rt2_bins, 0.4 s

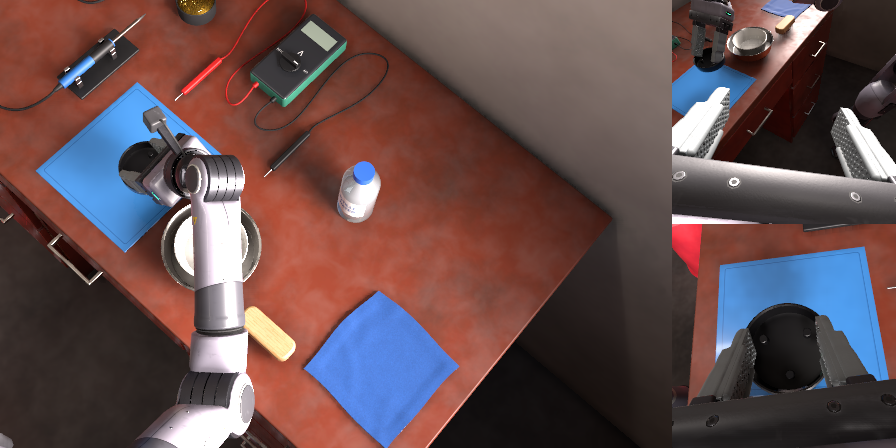R 563 -253 88, 45 53 -72, 77 -64 0, 56. L 425 88 255, -18 -87 -46, -92 31 -22, 94. Camera 40 -418 1238, 34 -9 -94, -6 -100 7

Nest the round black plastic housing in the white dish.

0 88 98 132 128 128 86 87 128 128 128 128 128 128 0
